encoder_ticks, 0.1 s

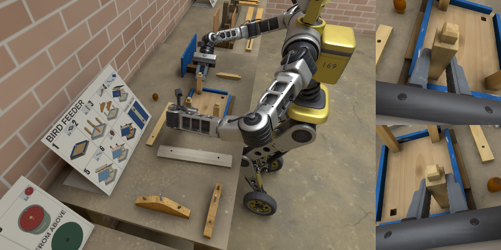R joints 56 23 -66 90 -82 53 -49, 437 88 117, -7 84 -53, 100 9 0, 23. L joints 50 74 -68 87 -37 65 -97, 418 287 92, 8 -85 -52, -100 -10 0, 23. Torso joints 380. Base. Camera 135 1004 794, 26 -64 -72, -93 -37 0
2680,2311,1294,3072,1115,2650,1496,23,2611,2892,1269,3040,1627,2792,945,23,380,0,0,2048

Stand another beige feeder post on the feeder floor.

2678,2310,1294,3068,1116,2650,1492,0,2610,2889,1268,3037,1626,2793,943,0,380,0,0,2048
